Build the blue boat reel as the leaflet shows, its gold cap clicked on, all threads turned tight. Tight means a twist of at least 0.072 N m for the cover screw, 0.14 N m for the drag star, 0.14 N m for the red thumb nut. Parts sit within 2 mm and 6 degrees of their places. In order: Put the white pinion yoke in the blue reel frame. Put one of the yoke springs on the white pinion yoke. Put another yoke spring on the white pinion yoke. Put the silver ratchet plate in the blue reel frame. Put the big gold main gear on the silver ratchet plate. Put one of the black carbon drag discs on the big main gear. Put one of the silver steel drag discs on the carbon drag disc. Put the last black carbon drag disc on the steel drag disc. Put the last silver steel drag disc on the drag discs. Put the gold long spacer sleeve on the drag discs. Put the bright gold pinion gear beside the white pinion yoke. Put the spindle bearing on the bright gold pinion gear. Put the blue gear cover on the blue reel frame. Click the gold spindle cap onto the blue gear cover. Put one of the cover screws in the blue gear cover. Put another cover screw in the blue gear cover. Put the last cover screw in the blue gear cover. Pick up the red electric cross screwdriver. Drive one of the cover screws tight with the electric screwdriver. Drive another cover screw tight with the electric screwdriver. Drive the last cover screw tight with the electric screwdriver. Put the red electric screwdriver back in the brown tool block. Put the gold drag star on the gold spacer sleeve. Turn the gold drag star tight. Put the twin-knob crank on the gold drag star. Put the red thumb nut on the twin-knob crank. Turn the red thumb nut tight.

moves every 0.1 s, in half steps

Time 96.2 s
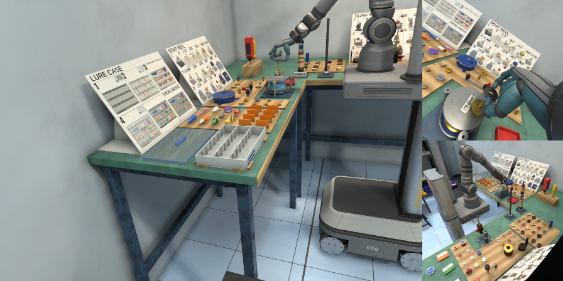C524 R573562601471594480412482544015t514520591i514556592m505538553e661472572

R499504503
R498504501
hold
R498504501
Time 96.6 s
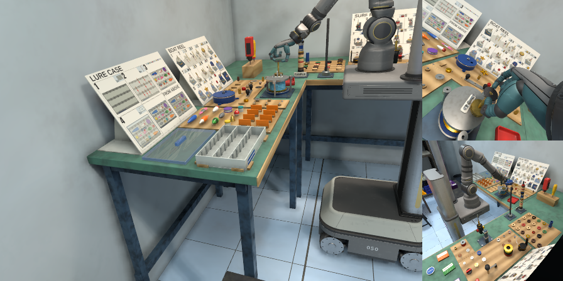C524 R573563601470594481412481544015t514520591i514556592m505538553e661472572

hold
R501504502
hold
hold
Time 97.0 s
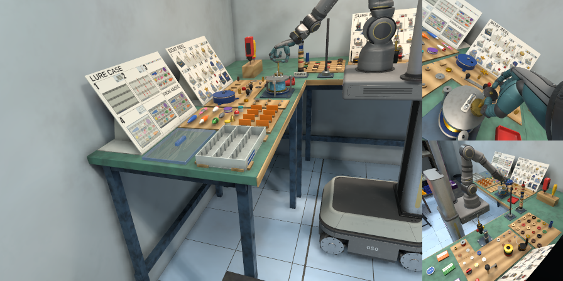C524 R573563601470594481412481544015t514520591i514557592m505538553e660472572

hold
R500514500
R500528500
R498548501
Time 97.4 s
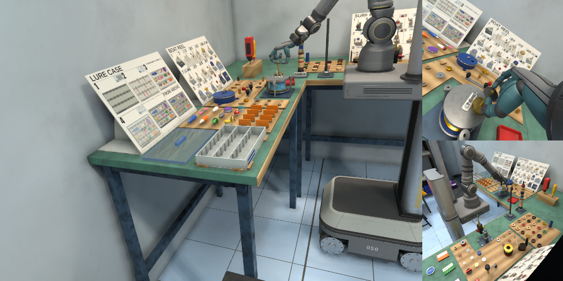C524 R573566601470594481412481544015t514520591i514557592m505538553e659473572

R498558501
R498558501
R499548503t499501500i501495498
R501532502t500501500i500498499
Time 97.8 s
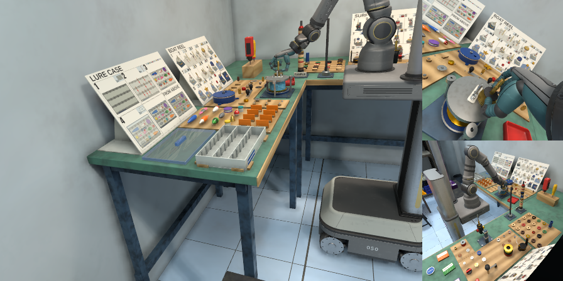C524 R573574601470594481412482544015t514520591i514557592m505538553e651474574

Rt500499500i500501500
Rt500499500i500501500
Rt500497500i500502500
R498502501t500496500i500503500
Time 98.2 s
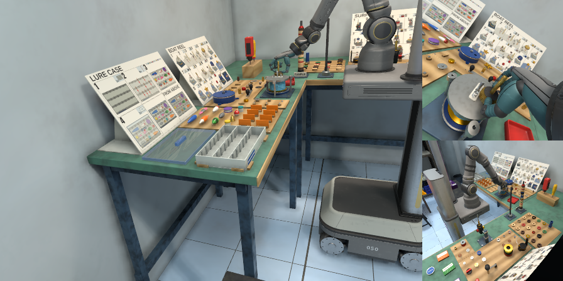C524 R573575601470594481412481544017t514519590i514558592m505538553e649475574

Rt499493501i499507499m500500501
Rt499492501m500499505
Rm500500505
Rt499494500m500500505
